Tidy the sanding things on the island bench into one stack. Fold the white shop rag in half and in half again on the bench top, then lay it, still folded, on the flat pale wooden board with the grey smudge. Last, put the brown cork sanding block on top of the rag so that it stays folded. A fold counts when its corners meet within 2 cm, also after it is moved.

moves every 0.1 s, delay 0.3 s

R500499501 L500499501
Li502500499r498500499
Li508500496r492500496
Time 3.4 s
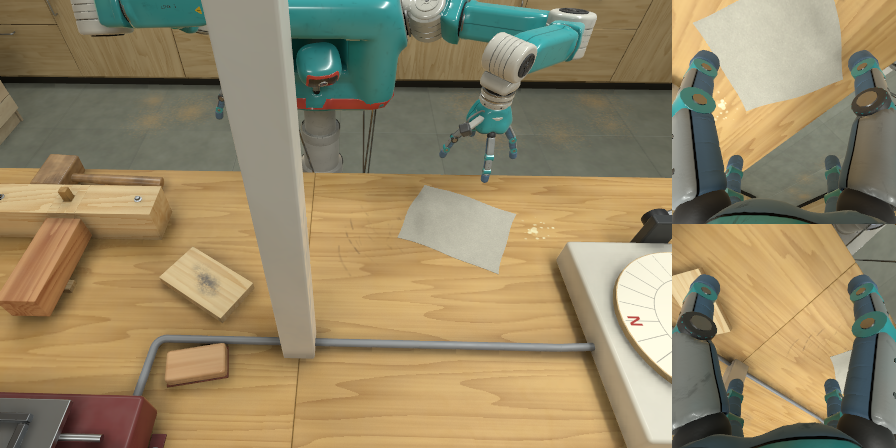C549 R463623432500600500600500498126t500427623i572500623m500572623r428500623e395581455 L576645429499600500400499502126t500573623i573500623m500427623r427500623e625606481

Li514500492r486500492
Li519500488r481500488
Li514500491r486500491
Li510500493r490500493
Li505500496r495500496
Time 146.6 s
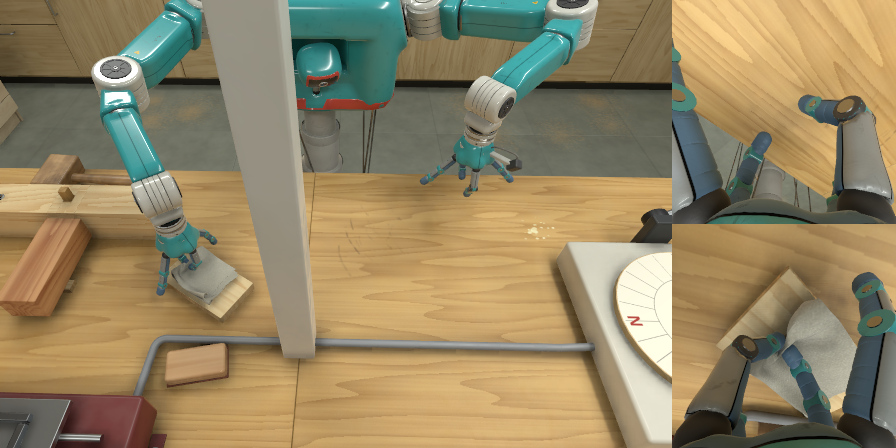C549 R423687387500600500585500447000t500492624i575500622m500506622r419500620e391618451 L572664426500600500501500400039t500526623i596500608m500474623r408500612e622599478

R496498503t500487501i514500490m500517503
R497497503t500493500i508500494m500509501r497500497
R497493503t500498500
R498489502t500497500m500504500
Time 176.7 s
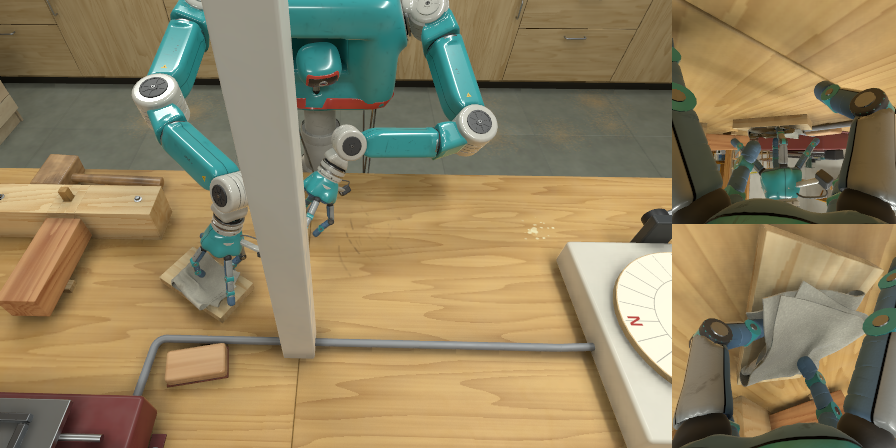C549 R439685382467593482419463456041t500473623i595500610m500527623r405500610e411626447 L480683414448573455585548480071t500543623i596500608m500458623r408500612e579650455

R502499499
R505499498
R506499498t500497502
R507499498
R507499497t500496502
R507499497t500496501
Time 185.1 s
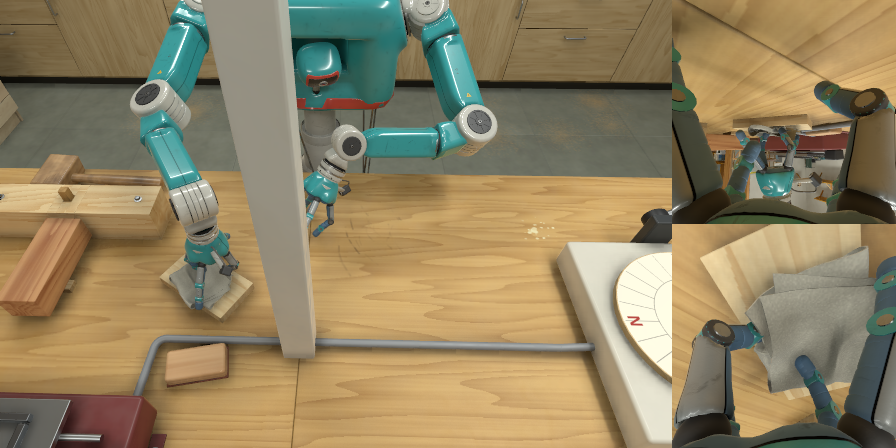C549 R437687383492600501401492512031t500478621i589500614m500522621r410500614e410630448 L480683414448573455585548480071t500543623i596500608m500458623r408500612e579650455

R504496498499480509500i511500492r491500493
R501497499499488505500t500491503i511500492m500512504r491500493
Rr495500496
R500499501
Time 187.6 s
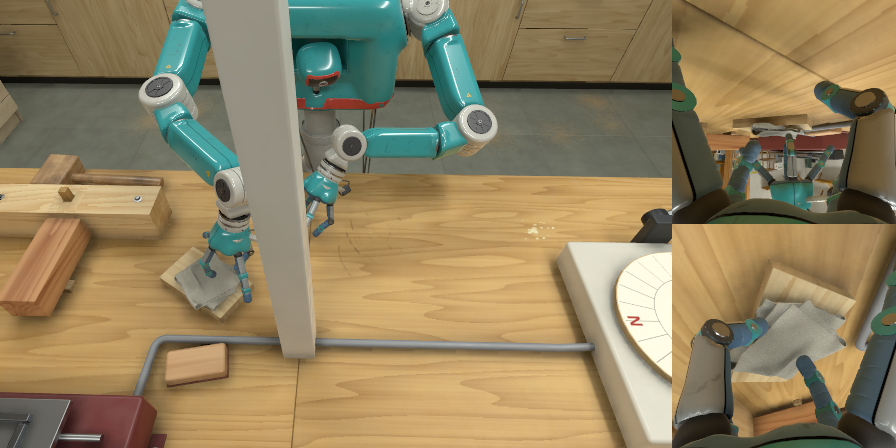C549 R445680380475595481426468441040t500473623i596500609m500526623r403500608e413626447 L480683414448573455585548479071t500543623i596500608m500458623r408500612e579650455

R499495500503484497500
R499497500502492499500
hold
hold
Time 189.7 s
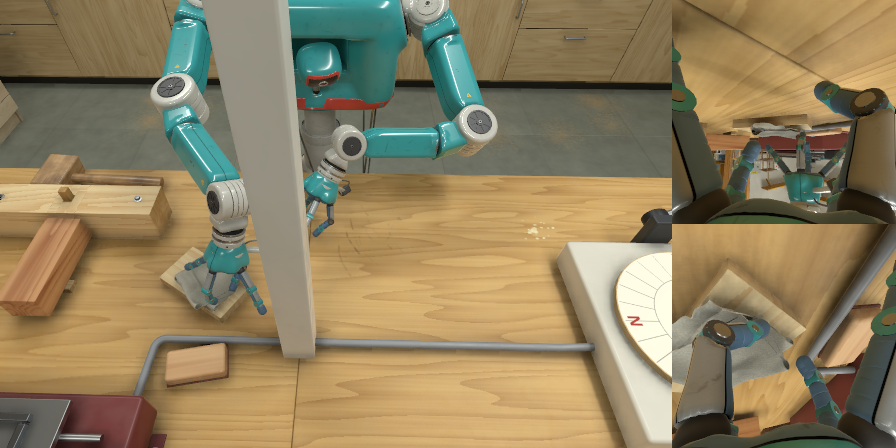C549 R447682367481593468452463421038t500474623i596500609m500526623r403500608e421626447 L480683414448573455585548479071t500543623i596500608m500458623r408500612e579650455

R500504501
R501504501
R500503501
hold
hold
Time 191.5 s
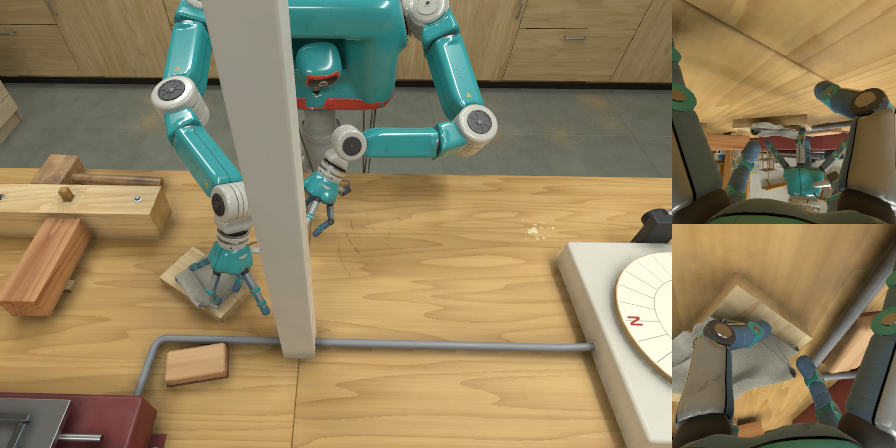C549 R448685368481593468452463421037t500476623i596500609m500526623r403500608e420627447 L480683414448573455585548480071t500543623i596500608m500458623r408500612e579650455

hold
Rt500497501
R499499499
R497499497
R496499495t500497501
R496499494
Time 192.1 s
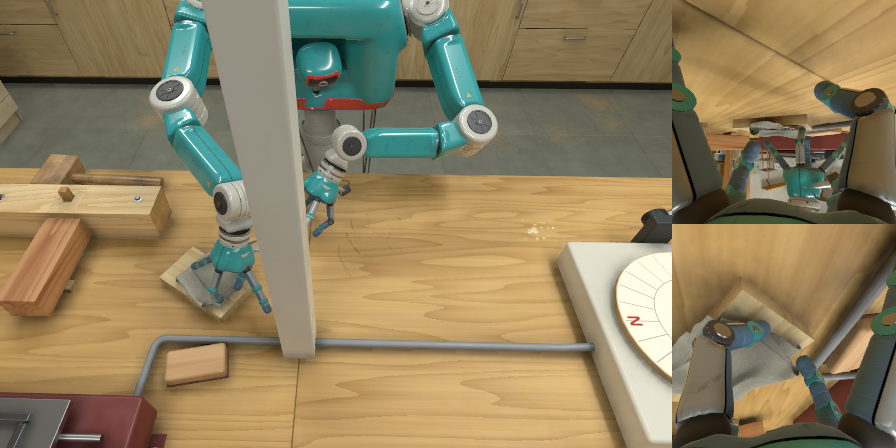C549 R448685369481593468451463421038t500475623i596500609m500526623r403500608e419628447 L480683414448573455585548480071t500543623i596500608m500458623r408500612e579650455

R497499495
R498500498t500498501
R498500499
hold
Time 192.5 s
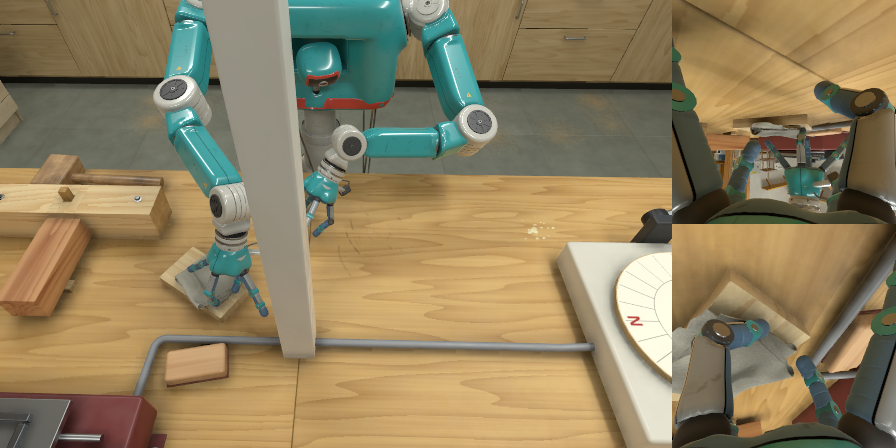C549 R447685367481593468451463421039t500474623i596500609m500526623r403500608e422627447 L480683414448573455585548480071t500543623i596500608m500458623r408500612e579650455

hold
hold
R501496501
R501494501500499501500t500499501
R502493501
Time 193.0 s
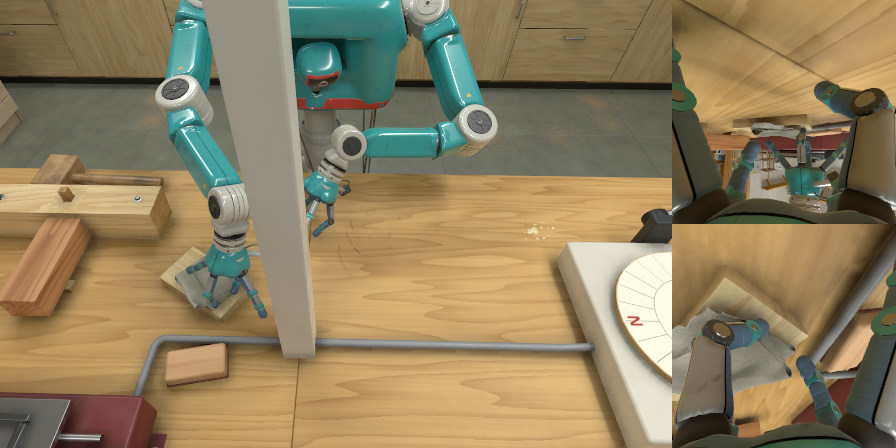C549 R447685366481593468451463421039t500474623i596500609m500526623r403500608e423627447 L480683414448573455585548479071t500543623i596500608m500458623r408500612e579650455

R502493502t500501499
R502494502t500502499
hold
hold
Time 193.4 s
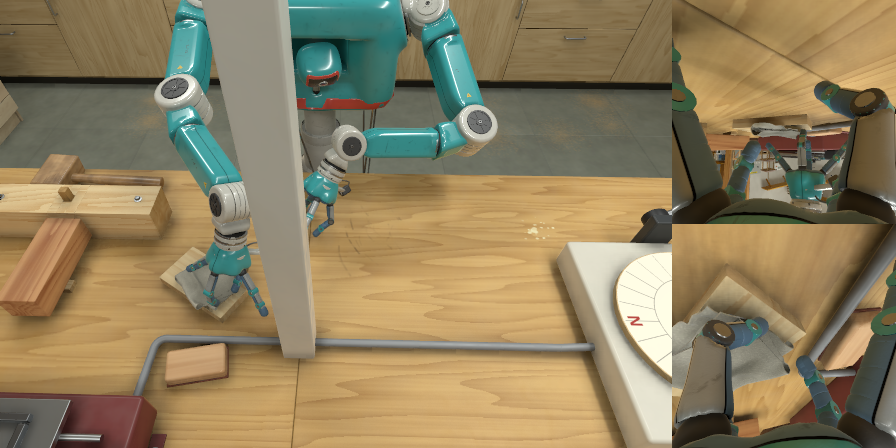C549 R447683367480593468452463420040t500473624i596500609m500526623r403500608e423626447 L480683414448573455585548480071t500543623i596500608m500458623r408500612e579650455

hold
R501501500
R501503500
R501504500499501500500
R501503500
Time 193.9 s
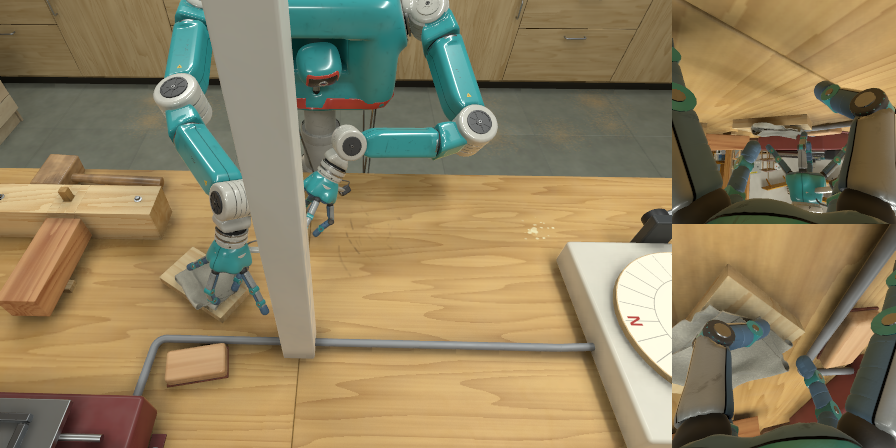C549 R448682367480593468452463420038t500474623i596500609m500526623r403500608e422626447 L480683414448573455585548480071t500543623i596500608m500458623r408500612e579650455

R501501500
hold
hold
hold
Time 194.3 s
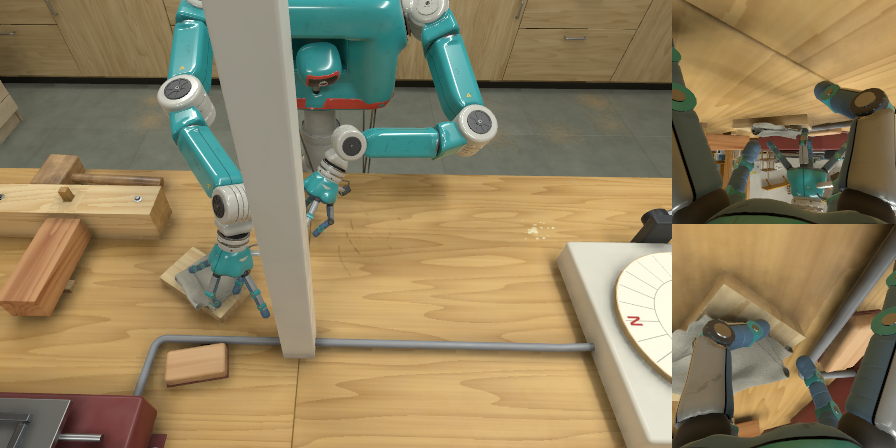C549 R448685366480592468452462421038t500474623i596500609m500526623r403500608e424627447 L480683414448573455585548480071t500543623i596500608m500458623r408500612e579650455

R500499501
R500501501
hold
R500500501
R500500502
R501500503
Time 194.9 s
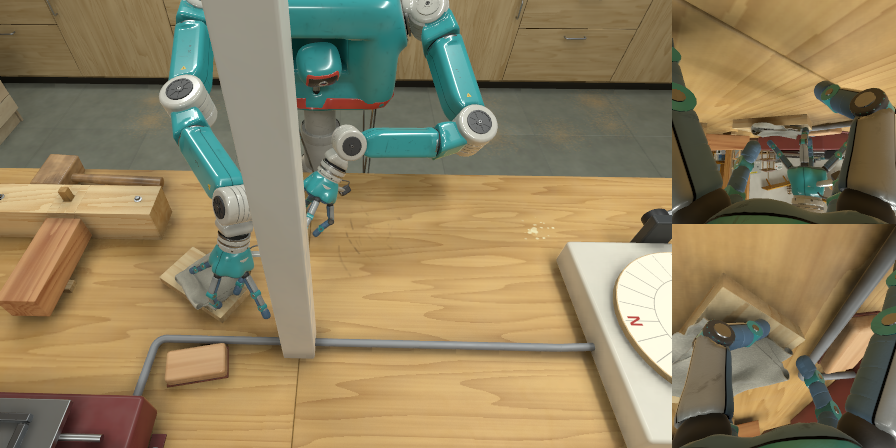C549 R448685366480593468452462421038t500475623i596500609m500526623r403500608e425627447 L480683414448573455585548480071t500543623i596500608m500458623r408500612e579650455

R502499505t500499500
R503499506500500499500
R503499506t500498501
R502499505t500497501
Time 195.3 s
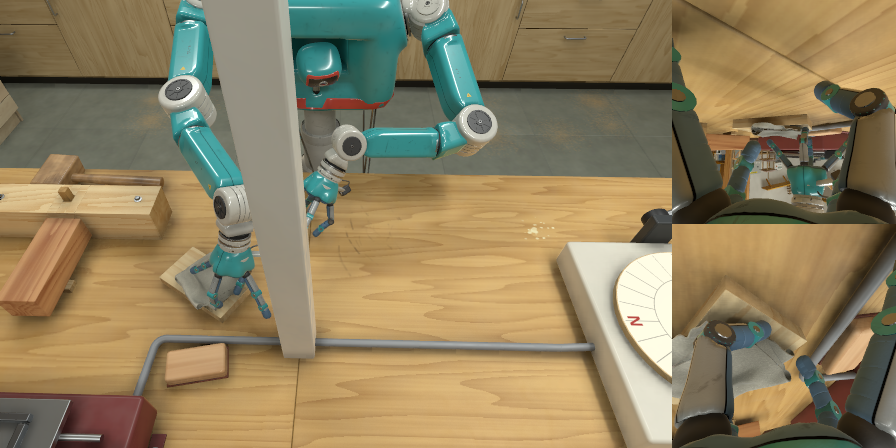C549 R448685366480592468452462421037t500476623i596500609m500526623r403500608e424627447 L480683414448573455585548479071t500543623i596500608m500458623r408500612e579650455

R501499504
hold
Rt500496501
hold
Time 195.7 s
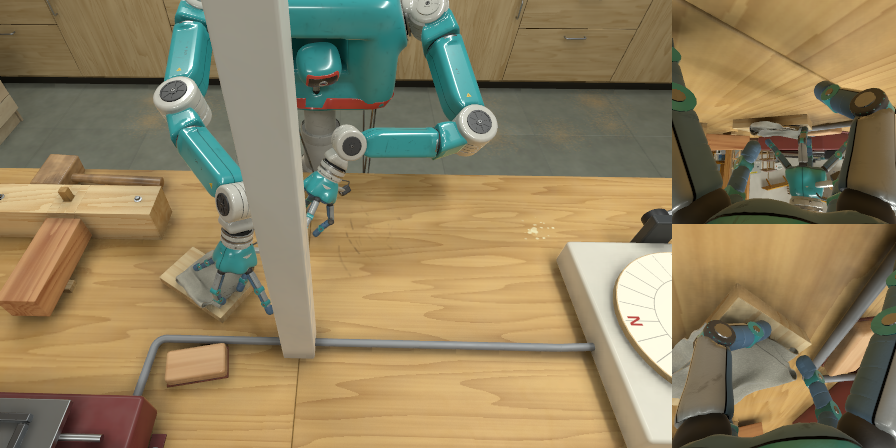C549 R450685369481593468451463421037t500476623i596500609m500526623r403500608e421628447 L480683414448573455585548479071t500543623i596500608m500458623r408500612e579650455

hold
L503491503e502504503
L507482505e504507505
L513475508e507509508
Rt500496502 L518471509e509511510
L525470510e511515514
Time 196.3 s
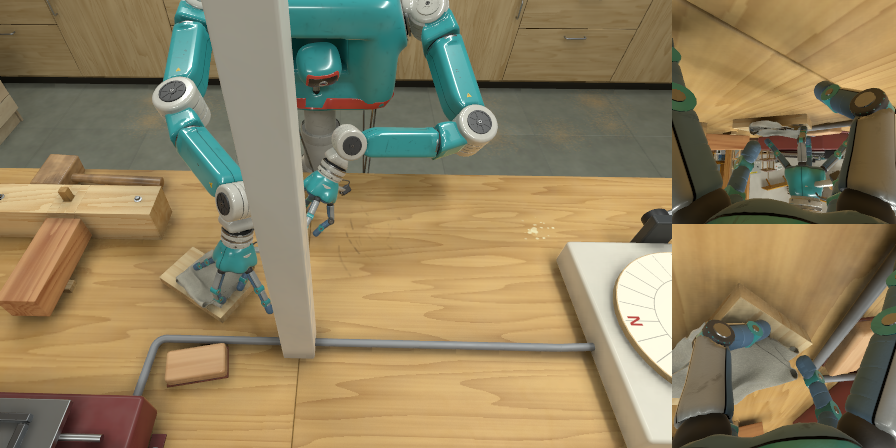C549 R450685369481593468451463421038t500475623i596500609m500526623r403500608e421628447 L481683414448573455585548480071t500543623i596500608m500458623r408500612e579650455

L531472511e517512515
L537476511
Rt500495501 L540481511
L540484511
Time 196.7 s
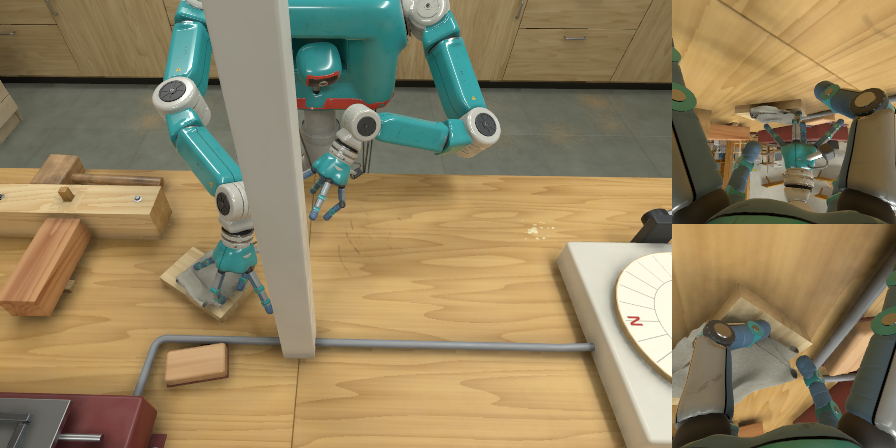C549 R450685369481593468451463421037t500475623i596500609m500526623r403500608e421628447 L489671418448573455585548479071t500543623i596500608m500458623r408500612e583655459

L537484510
L531486508
L526489507
L519492505
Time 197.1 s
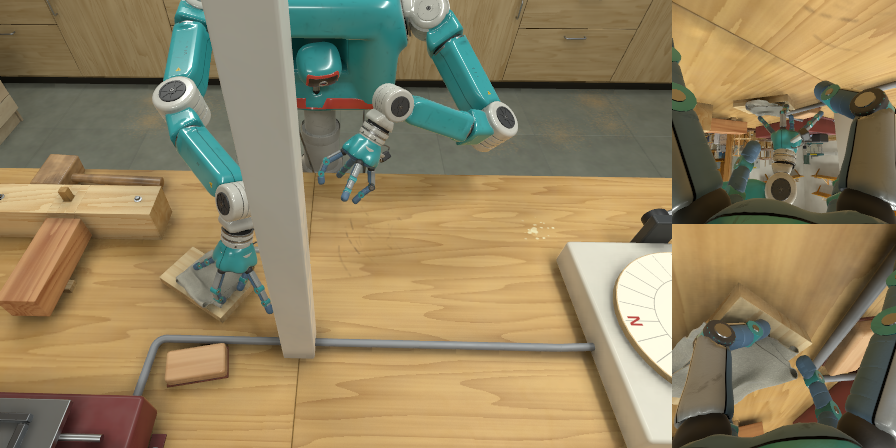C549 R450685369481593468451463421038t500475623i596500609m500526623r403500608e421628447 L505663422448573455585548479071t500543623i596500608m500458623r408500612e596654466

L513494504
L506496502
hold
hold
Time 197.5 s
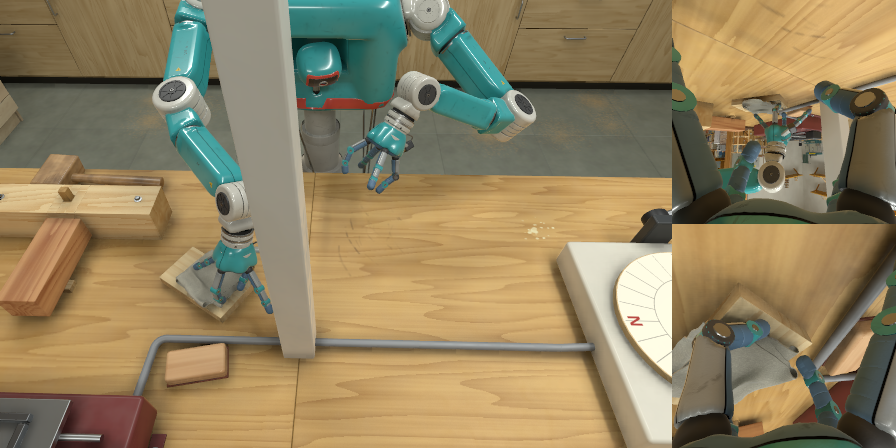C549 R450685369481593468451463421038t500474623i596500609m500526623r403500608e421628447 L517658424448573455585548479071t500543623i596500608m500458623r408500612e606651471

hold
hold
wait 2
R500499501e500503499 L500498501e501500497
Re498505498 Le501502495
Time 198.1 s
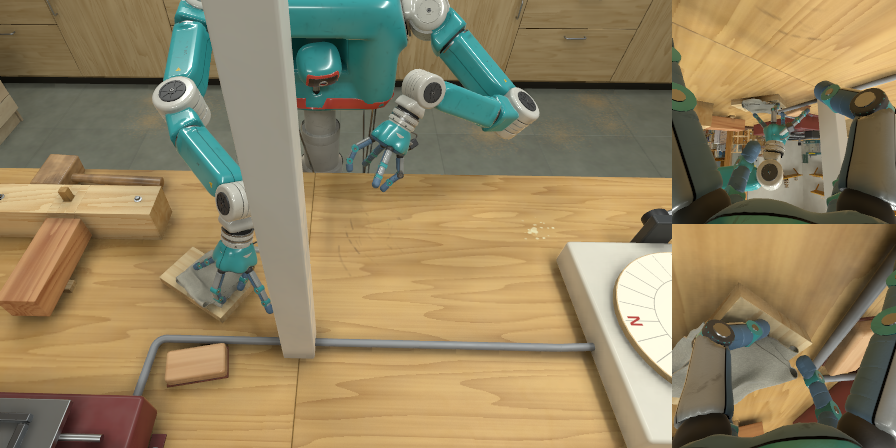C549 R450685369481593468451463421038t500474623i596500609m500526623r403500608e421628447 L518658425448573455585548479071t500543623i596500608m500458623r408500612e607650472

Rt500496502e497507498 Le500504494
Re496508498 Le499506492
R500499500500500500500e496509497 L500498500e499507491
R500499500e496510497 L500498500e499507490
Re495510497 L500497500e498507490
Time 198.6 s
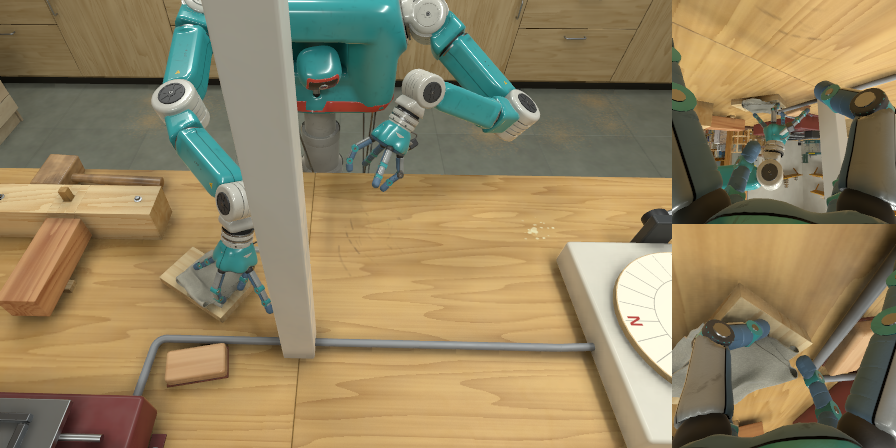C549 R450685369481593468451463421038t500474623i596500609m500526623r403500608e420630447 L518658425448573455585548479071t500543623i596500608m500458623r408500612e607651470

Re495511497 Le498508490
Rt500496501e495512497 Le497509490
Re496511497 Le497509489
Re496511497 Le497508489
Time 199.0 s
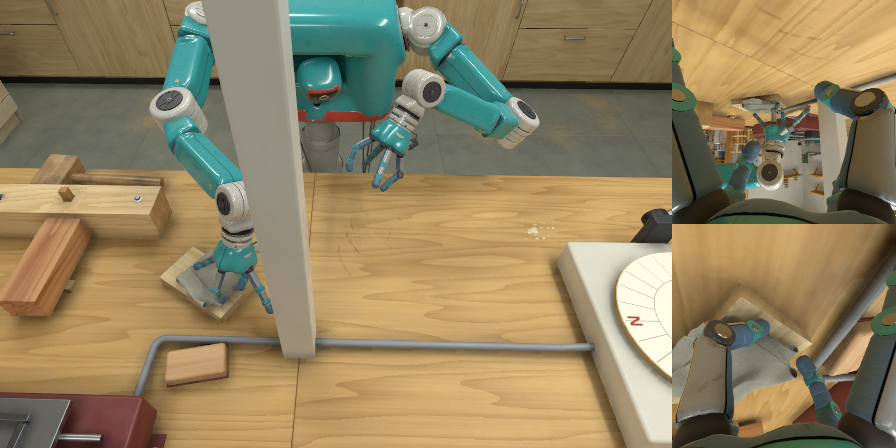C549 R450685369481593468451463421038t500474624i596500609m500526623r403500608e418634445 L518657425448573455585548479071t500543623i596500608m500458623r408500612e607654466

Re497512497 L500498500e497508489
Re497512497 Le497508490
Re497511497 Le497507490
Rt500496500e497511497 Le497507490
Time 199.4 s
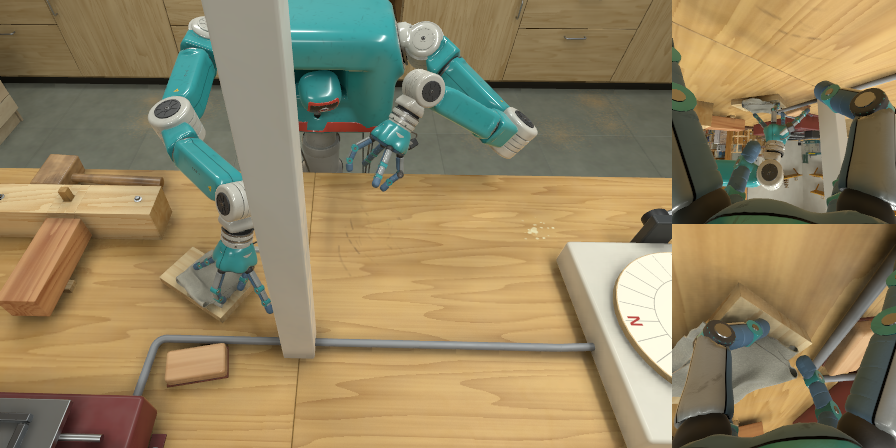C549 R450685369481593468451463421039t500474624i596500609m500526623r403500608e416638444 L518657425448573455585548479071t500543623i596500608m500458623r408500612e606658462

Re498511497 Le496508490
R500499501e498510497 L500499500e497507491
R500499501t500496501e498509497 Le497506493
Re499507498 L500499501e498505494
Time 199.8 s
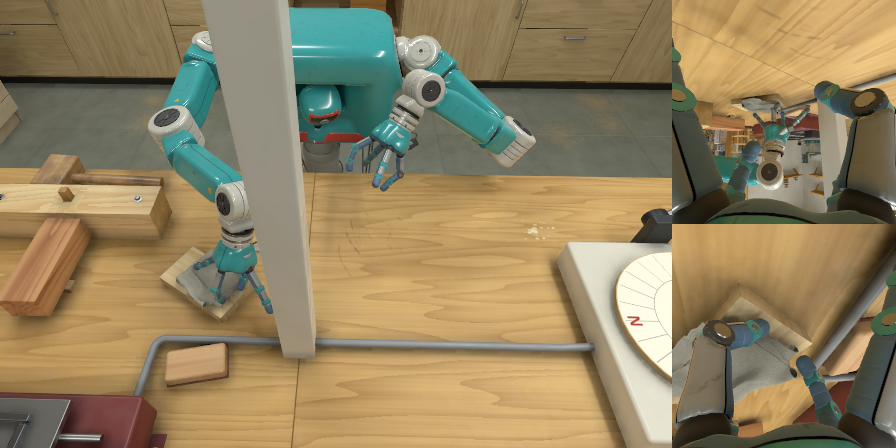C549 R450685369481593468451463421039t500474623i596500609m500526623r403500608e415643443 L518657425448573455585548479071t500543623i596500608m500458623r408500612e604661458

Re500505498 Le498504496
Rt500497502e500504499 Le499503497
R500500501
hold
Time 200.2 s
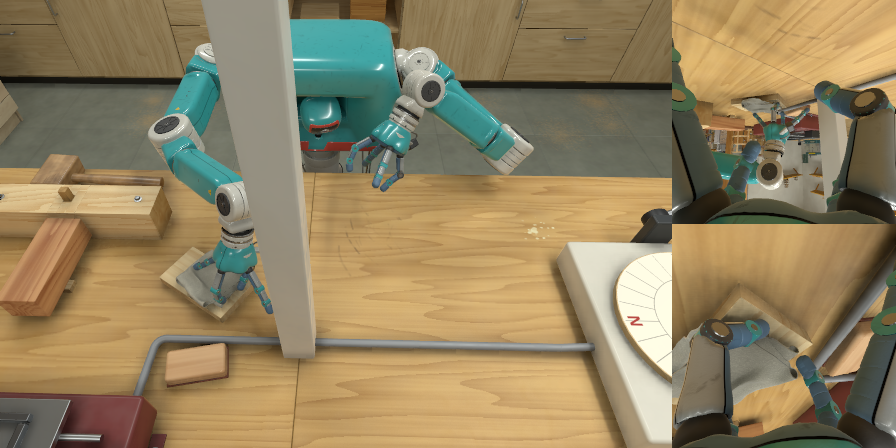C549 R450685369481593468451463421039t500474622i596500609m500526623r403500608e414647442 L518657425448573455585548479071t500543623i596500608m500458623r408500612e603663454

R500500500
hold
hold
R500501501501501500500t500502500m500496500
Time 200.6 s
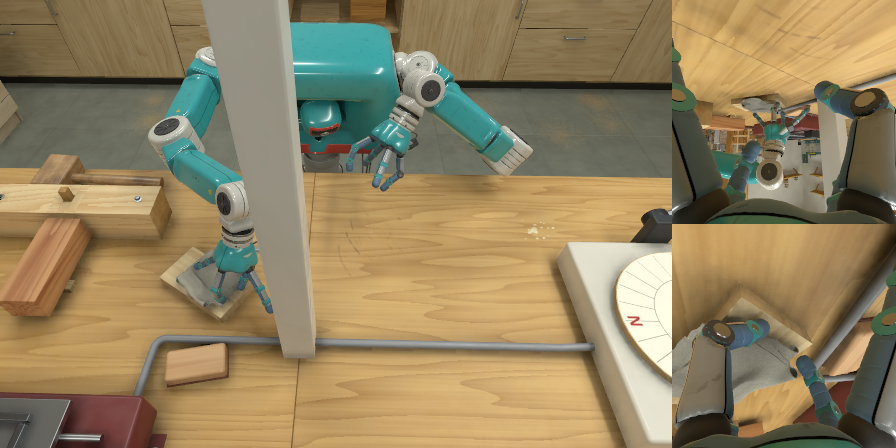C549 R450685369481593468451463421039t500474623i596500609m500526623r403500608e414648441 L518657425448573455585548479071t500543623i596500608m500458623r408500612e602664453

R500501502503504497500t500504499i499500500m500495499r501500501
R499501502505507495500t500509496i496500504m500487495r503500503
R498501501505509494500t500514494i495500504m500481491r506500505
R499499501505509494500i495500504m500485493r507500505 L500499501
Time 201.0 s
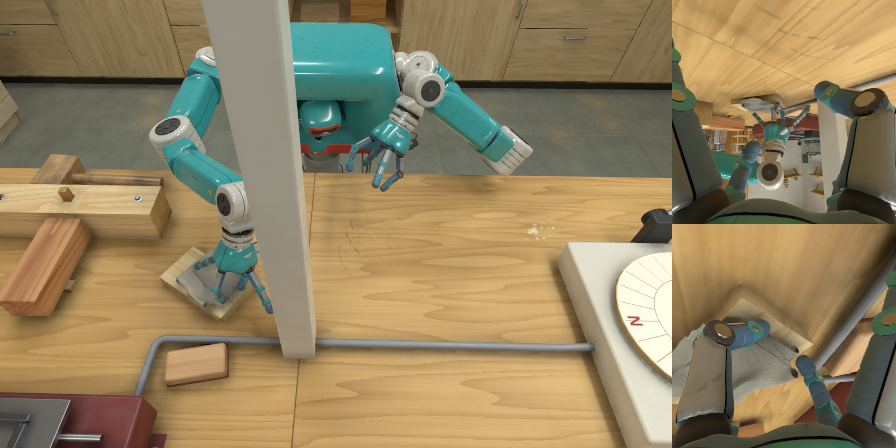C549 R450685369481593470450464421036t500475623i596500609m500524623r403500608e414647441 L518657425448573455585548479071t500543623i596500608m500458623r408500612e602664453

R498499501506509494500t500496502i502500498m500505503r498500498
R498500501506508494500t500490505i504500496m500514507
Ri505500496
hold
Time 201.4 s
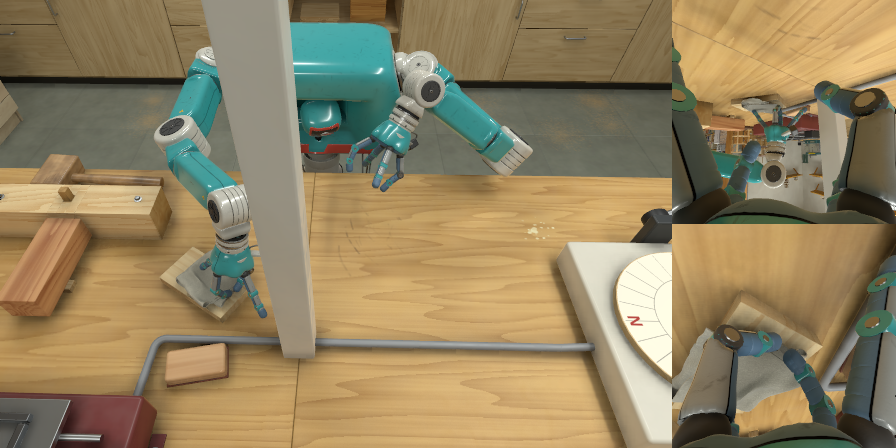C549 R449686370486597479438475426006t500488618i589500615m500508616r410500613e417647441 L518658425448573455585548479071t500543623i596500608m500458623r408500612e602664453

hold
R500499501501501499500i503500497r499500499
R499501500504502496500i503500497
R499503500507503493500t500498501i503500497
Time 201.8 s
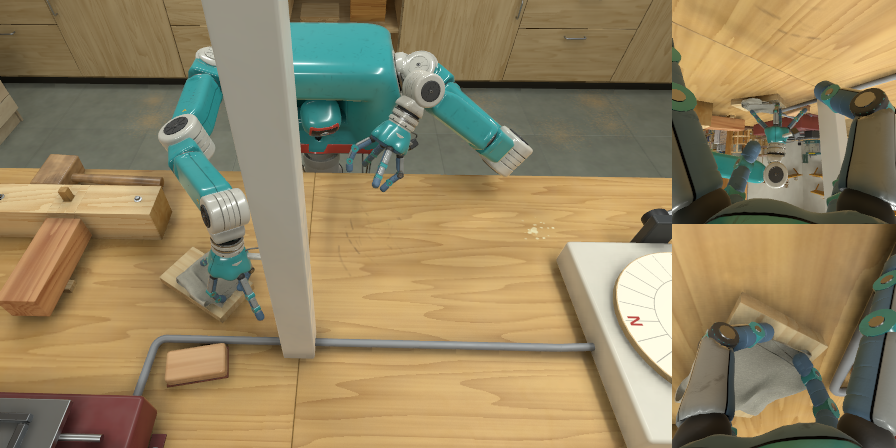C549 R449687370490598484433481428029t500479623i592500612m500521623r405500609e420646441 L518658425448573455585548479071t500543623i596500608m500458623r408500612e602664453

R498503500507503492500i502500498
R499502500506502494500
R499501500503501497500i504500496
R500501501501500499500t500497501
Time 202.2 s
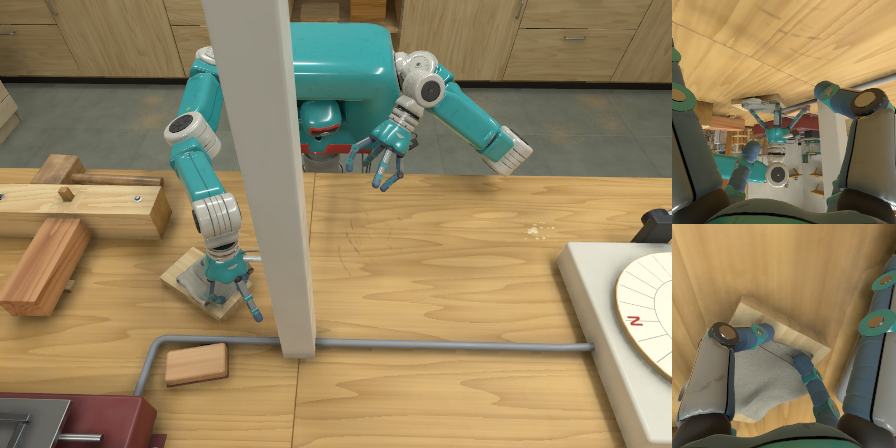C549 R449687370496600491430491430029t500480622i592500612m500522623r404500608e423645441 L518658425448573455585548479071t500543623i596500608m500458623r408500612e602664453

Rt500497501
hold
hold
Rm500501501
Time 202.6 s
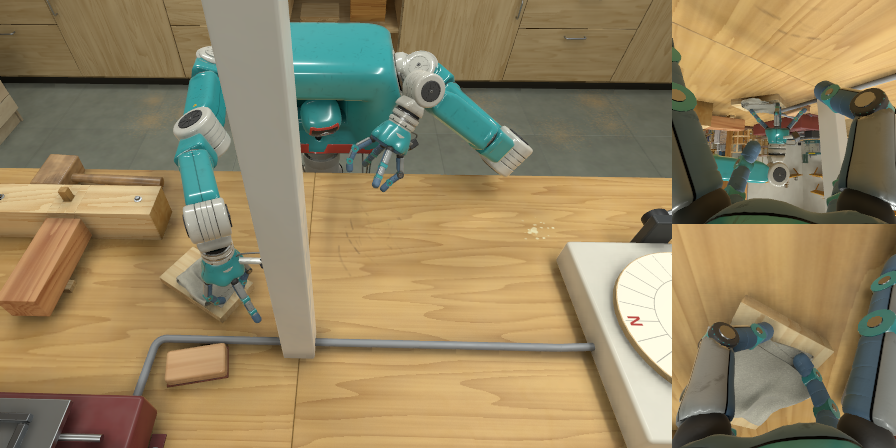C549 R449688370501600495429497430030t500478623i592500612m500522623r404500608e429643442 L518658425448573455585548479071t500543623i596500608m500458623r408500612e602664453

hold
Rt500497501
R500499501
hold
Rm500502501
hold
R500498501
Rt500499500
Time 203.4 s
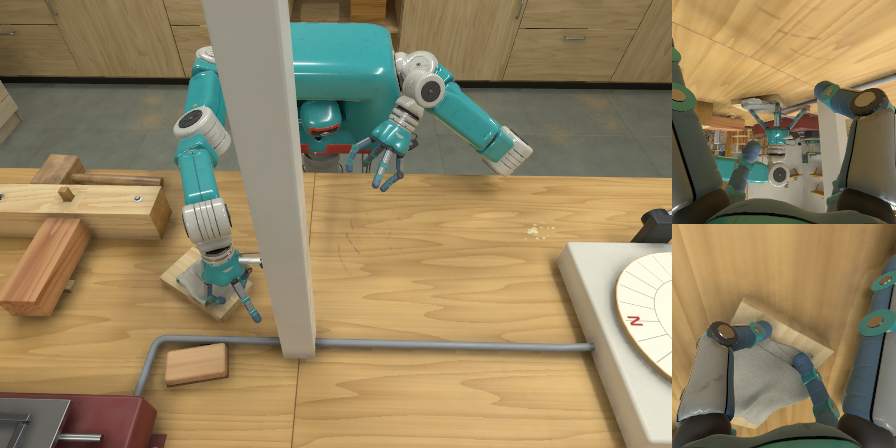C549 R449687370500600495429497430033t500476624i592500612m500522623r404500608e429642442 L518658425448573455585548479071t500543623i596500608m500458623r408500612e602664453

Rt500501500
hold
Rt500500499m500503500
Rt500497499m500506500
Rm500506500
Rt500498500m500506500
Rt500498500m500505500
Rt500496500m500507500
Rm500506500
